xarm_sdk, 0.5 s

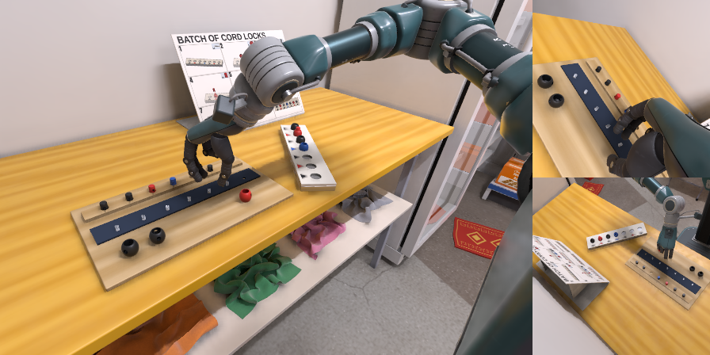R 517 -10 80, 0 -1 -100, 94 35 0, 29, tips 15 25 124, 24 69 125, 6 69 125, -10 40 66, -22 39 60. Base. Camera 138 249 367, 57 -62 -53, -71 -70 4
arm.set_servo_cartesian([517.2, -10.1, 80.1, -179.9, 0.3, 110.6])
arm.set_gripper_position(254)
arm.move_thumb(15.1, 25.2, 124.0)
arm.move_index(23.6, 69.2, 125.0)
arm.move_middle(6.4, 68.6, 125.0)
arm.move_ring(-9.6, 39.8, 65.8)
arm.move_little(-21.5, 38.8, 59.5)
base.move(0.0, 0.0, 0.0)

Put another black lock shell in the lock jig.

arm.set_servo_cartesian([509.9, 61.4, 76.3, -180.2, -0.1, 131.5])
arm.set_gripper_position(258)
arm.move_thumb(14.9, 25.3, 124.0)
arm.move_index(23.6, 69.3, 125.0)
arm.move_little(-21.6, 39.4, 59.4)
base.move(0.1, 0.0, 0.0)
